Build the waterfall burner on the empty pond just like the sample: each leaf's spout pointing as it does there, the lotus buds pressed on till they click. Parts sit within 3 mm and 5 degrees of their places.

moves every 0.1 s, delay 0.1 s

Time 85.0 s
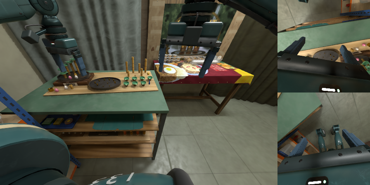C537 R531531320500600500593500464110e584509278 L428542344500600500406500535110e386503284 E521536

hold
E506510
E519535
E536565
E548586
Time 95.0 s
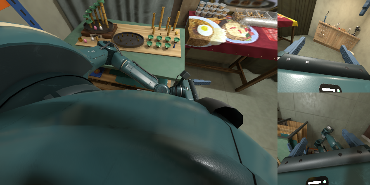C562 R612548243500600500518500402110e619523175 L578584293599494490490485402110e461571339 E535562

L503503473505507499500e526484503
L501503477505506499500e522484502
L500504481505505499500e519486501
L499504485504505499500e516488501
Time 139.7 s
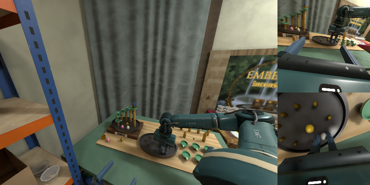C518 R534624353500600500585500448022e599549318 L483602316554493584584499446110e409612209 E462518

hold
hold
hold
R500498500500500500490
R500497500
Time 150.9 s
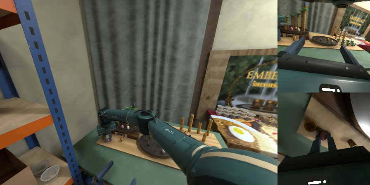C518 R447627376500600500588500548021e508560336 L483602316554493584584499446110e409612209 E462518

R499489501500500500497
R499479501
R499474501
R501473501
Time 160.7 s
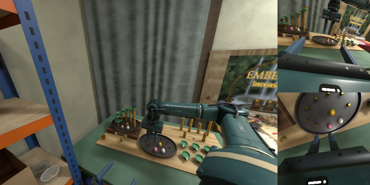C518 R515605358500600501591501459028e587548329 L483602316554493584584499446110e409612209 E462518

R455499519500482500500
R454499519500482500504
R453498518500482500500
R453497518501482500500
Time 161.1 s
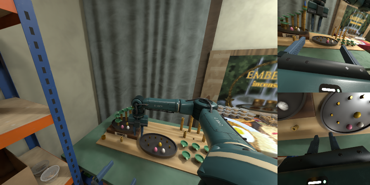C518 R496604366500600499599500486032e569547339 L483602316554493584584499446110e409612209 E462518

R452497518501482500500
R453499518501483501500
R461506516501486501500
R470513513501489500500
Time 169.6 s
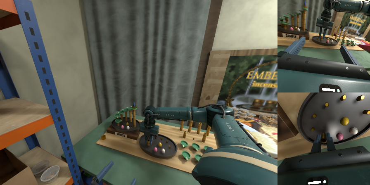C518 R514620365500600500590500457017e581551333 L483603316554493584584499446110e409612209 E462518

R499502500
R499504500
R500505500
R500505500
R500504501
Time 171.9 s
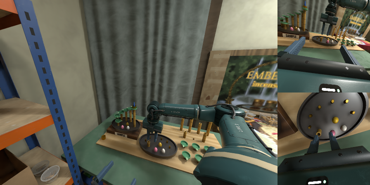C518 R521611362499600501590501456032e588549328 L483603316554493584584499446110e409612209 E462518

R546498485499502499504
R547498484500502499500
R547498484500503500504e530502460 Le500501500
R546497485499503500500
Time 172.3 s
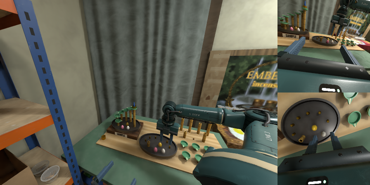C518 R541609356500600501588501452040e603548313 L483603316554493584584499446110e409612209 E462518

R545496485499503500504
R545496484500503499500
R544497484500503500504
R545498485
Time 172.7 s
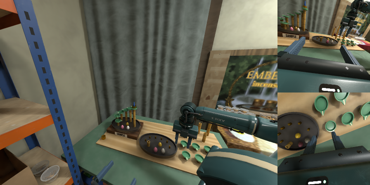C518 R561607349500600501586501448048e613548295 L483602316554493584584499446110e409612209 E462518

R542502487500502500500e509502463
R536507488500503499500e507503470
R524513492
R510518496
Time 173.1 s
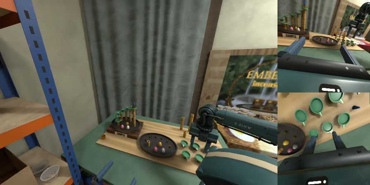C518 R579607343499600501584501445052e618548278 L483602316554493584584499446110e409612209 E462518

R501518498500500500505
R498514499
R498511500
R499509500500500500497
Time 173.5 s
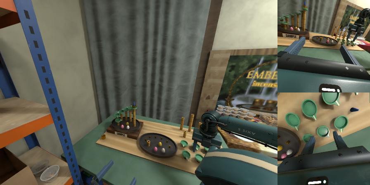C518 R581615342499600501583501445057e618547277 L483602316554493584584499446110e409612209 E462518

R500507500
R501506500
R501505501
hold
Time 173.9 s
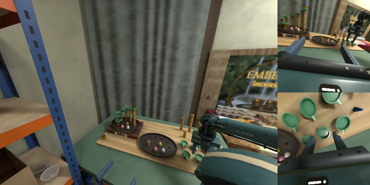C518 R581618342500600501583501445054e618547278 L483602316554493584584499446110e409612209 E462518

hold
hold
R499502501
R499505502e499504504 Le500499500
R500507502
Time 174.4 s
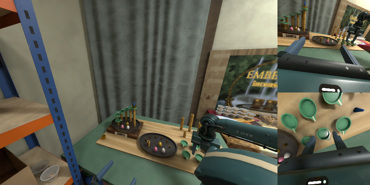C518 R581619342499600501583501445054e618547278 L483602316554493584584499446110e409612209 E462518

R501507501
R500507501
R500507501
hold
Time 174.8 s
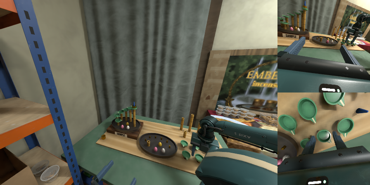C518 R581622343499600501583501445054e618548279 L483602316554493584584499446110e409612209 E462518

hold
hold
R500500500500500500497
hold
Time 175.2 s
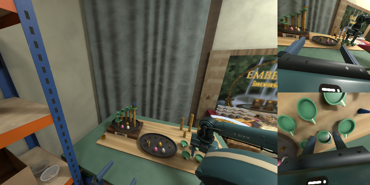C518 R581623343499600501583501445054e617548280 L483602316554493584584499446110e409612209 E462518

R500500500500500500497
hold
R500500500500500500497
hold
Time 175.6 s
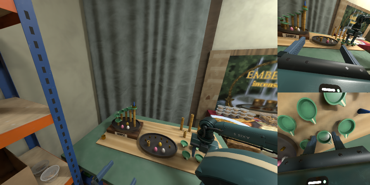C518 R581623343499600501583501445045e617548280 L483602316554493584584499446110e409612209 E462518

R500500500500500500497
hold
R500500500500500500497
hold
R500498501
R500494501
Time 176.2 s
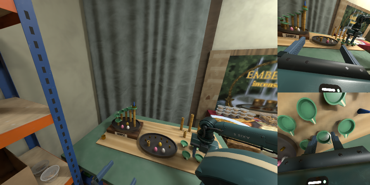C518 R581623343500600500583501445043e617548280 L483602316554493584584499446110e409612209 E462518

R500491501
R500490500
R500487500
R501483499e501502496
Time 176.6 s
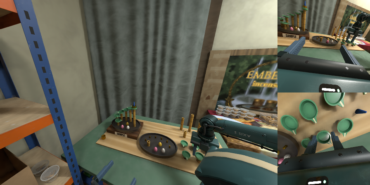C518 R581620343500600501583501445043e618548279 L483602316554493584584499446110e409612209 E462518

R500479499e501502496
R499477500500499500500e500500498
R493478503500496500500e499499505
R482482506500490500500e498500514
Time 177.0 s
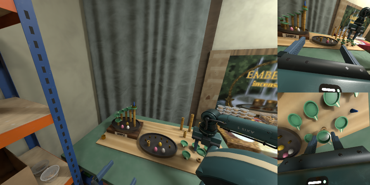C518 R581611343500600500584501445043e618548277 L483602316554493584584499446110e409612209 E462518

R474487509500485500500e496500522
R471493511500482500500e494500527
R470497511500481500500e492500528
R470499510500482500500
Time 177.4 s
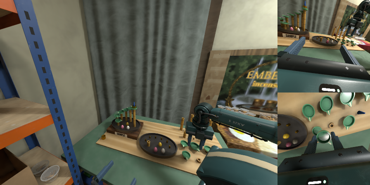C518 R571605346499600501593501464043e616548286 L483602316554493584584499446110e409612209 E462518

R470499510500482500500
R470499511500482500500
R471499510500482500500
R470499509500482500500
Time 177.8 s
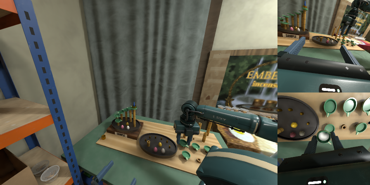C518 R558605351500600500600500491043e612548298 L483602316554493584584499446110e409612209 E462518

R470498509500482500500
R470497509500481500500
R470497508500481500500
R470498509500482500500
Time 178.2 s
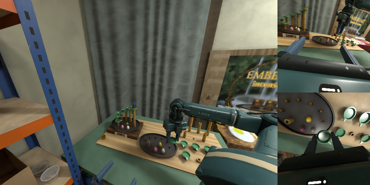C518 R545604355500600500598500519043e605548310 L483602316554493584584499446110e409612209 E462518

R470499510500482501500
R470499510500482501500
R469498510500482500500
R469498510501482500500
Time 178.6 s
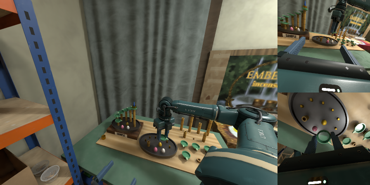C518 R532604359499600500589501545043e597548320 L483602316554493584584499446110e409612209 E462518

R469499509501482500500
R470499507500482500500e476497519
R476503506500485500500
R485510505500490500500
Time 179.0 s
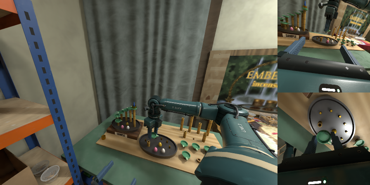C518 R519604363500600500573500568043e586548330 L483603316554493584584499446110e409612209 E462518

R493514504500494500500
R497510502
R500507500
R500506500
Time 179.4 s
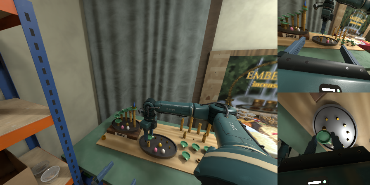C518 R514609364500600500566500576043e582549332 L483603316554493584584499446110e410613209 E462518

R500506500
R500507500
R501506500
hold
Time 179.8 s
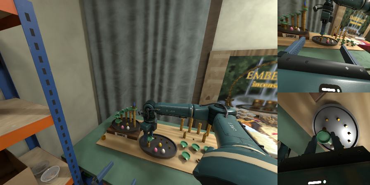C518 R514611364500600500566500575043e582550332 L483603316554493584584499446110e410613209 E462518

hold
hold
R500502501
R501504502
R501504501
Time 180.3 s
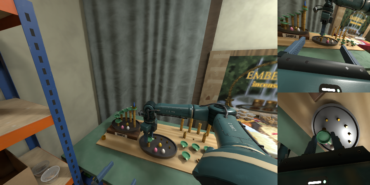C518 R515612364500600500566500575043e582550332 L483603316554493584584499446110e410613209 E462518

R500503500
R500503500
R500503500
R500503500
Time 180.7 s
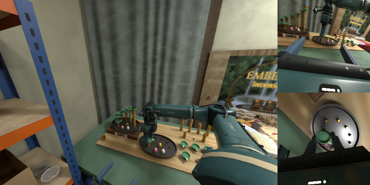C518 R515614365500600500566500575043e582551332 L483603316554493584584499446110e410613209 E462518

R500502500
R500501500
hold
hold
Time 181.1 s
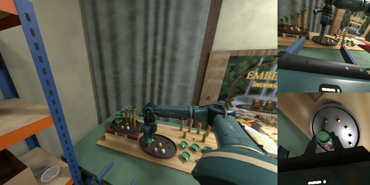C518 R515615365500600500566500575043e582551332 L483603316554493584584499446110e410613209 E462518

R500501500
R500502499
R500503499
R500503500
R500503500
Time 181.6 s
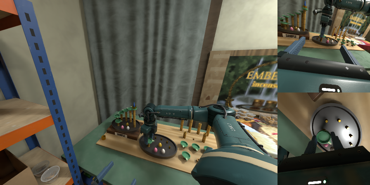C518 R515616365500600500566500575043e582551332 L483603316554493584584499446110e410613209 E462518

R500503500
R500502500
R501503500
hold
hold
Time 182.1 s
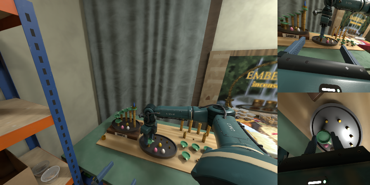C518 R515617365500600500566500575043e582551333 L483603316554493584584499446110e410613209 E462518

R500503500500500500511
hold
hold
R500500501
R501494500
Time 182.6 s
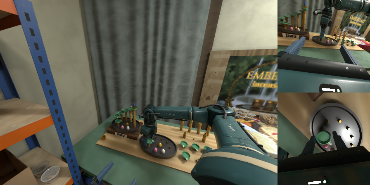C518 R515618364500600500566500575054e582552332 L483603316554493584584499446110e410613209 E462518

R501485500
R502478501
R503476502500501500500
R510479504500506500497
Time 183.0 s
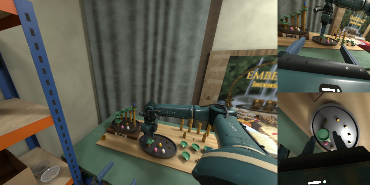C518 R515612365500600500566500575054e583550332 L483603316554493584584499446110e410613209 E462518

R522485507500513500507
R530491509500517500500
R534496510500518500500
R534499510500519500497
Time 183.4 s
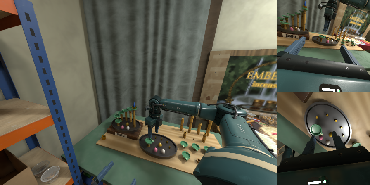C518 R524605367499600500577500563051e588549328 L483603316554493584584499446110e410613209 E462518

R534499510500519500500
R534498510500518500497
R533497510500518499500
R533497511500519499500
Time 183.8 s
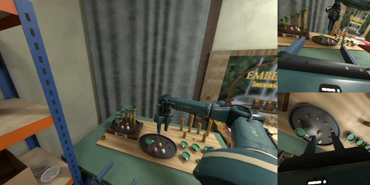C518 R539604372499600500592501539045e595548322 L483603316554493584584499446110e410613209 E462518

R533498511500518500500
R534499510500518500497
R534499510500519500500e508503491
R534499509500519500496e507504491
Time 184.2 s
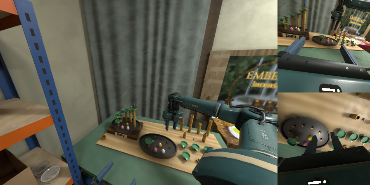C518 R553603377500600500599500512042e599548317 L483603316554493584584499446110e410613209 E462518

R534499509500518500500
R533499510500518500500
R533500511500518500500
R533502511500518500497
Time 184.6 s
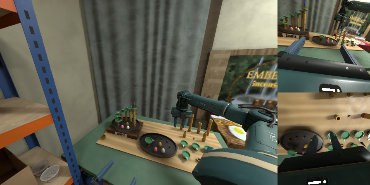C518 R568601381499600500599501483038e602547314 L483602316554493584584499446110e409612210 E462518

R533504510500518499500
R527509507500514499500
R514515503500508500500
R504517501
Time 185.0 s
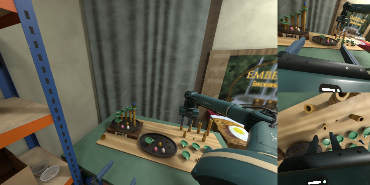C518 R581603385500600500591500459035e603547313 L483602316554493584584499446110e409612209 E462518

R500514500
R499511500501500499503
R499509500
R499509500500500500500
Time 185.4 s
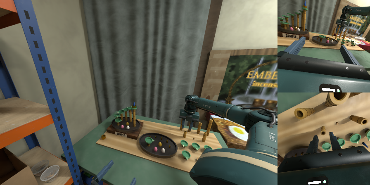C518 R582610385500600500590500457036e603547313 L483602316554493584584499446110e409612209 E462518

R500509500500500501497
R500506500
R500502500
hold
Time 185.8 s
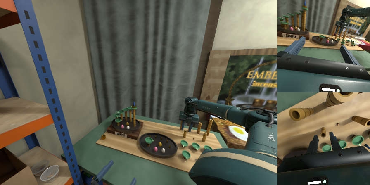C518 R582613385499600500590501457035e603547313 L483602316554493584584499446110e409612209 E462518

hold
R500500500
R500500500500500500503
hold
R500500500500500500496
hold
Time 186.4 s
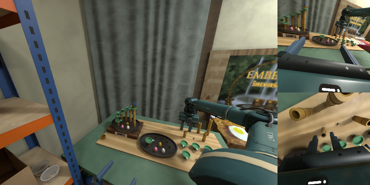C518 R582613385499600501590501457038e603547314 L483602316554493584584499446110e409612209 E462518

R500502500
R500505500
R499508500
R499508501
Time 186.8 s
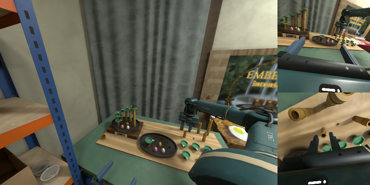C518 R582614385499600501590501457034e603548314 L483602316554493584584499446110e409612209 E462518

R499507501
R499507501
R500508501
R500509500
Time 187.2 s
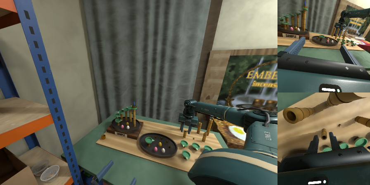C518 R582618386499600500590501457034e602548315 L483602316554493584584499446110e409612209 E462518

R500507500
hold
hold
R500500500500500500497
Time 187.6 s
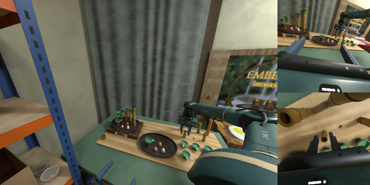C518 R582620386499600500590501457034e601548315 L483602316554493584584499446110e409612209 E462518

hold
R500500500500500500497
hold
R500499500500500499497
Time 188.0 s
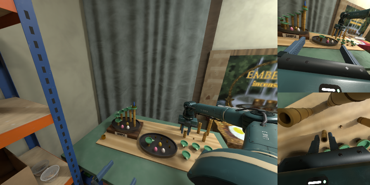C518 R582620386499600500590501457028e601548315 L483602316554493584584499446110e409612209 E462518

hold
R500500500500500500497
hold
R500500500500500500497
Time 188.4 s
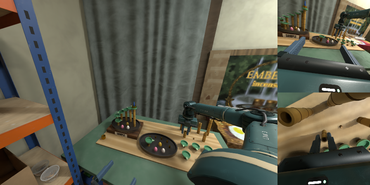C518 R582620386500600500590500457022e601548315 L483602316554493584584499446110e409612209 E462518

R500500500
R500500500500500500497
hold
R500500500500500500497
